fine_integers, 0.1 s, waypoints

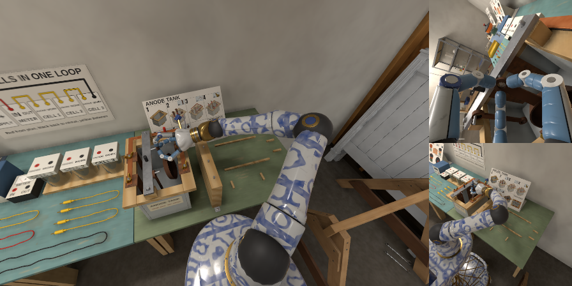R 509 218 249, 8 97 -24, 0 -24 -97, 20, tips 0 -17 131, 16 10 131, -16 9 131. Base. Camera 16 128 773, 64 -19 -74, -29 -96 0
50881,21756,24928,-18111,585,-745,1988,0,-1668,13081,1614,965,13073,-1579,933,13059,0,0,0

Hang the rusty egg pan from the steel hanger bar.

50785,22884,24723,-18891,264,-316,516,0,-1074,12781,-372,147,11371,382,158,11333,-3,27,1
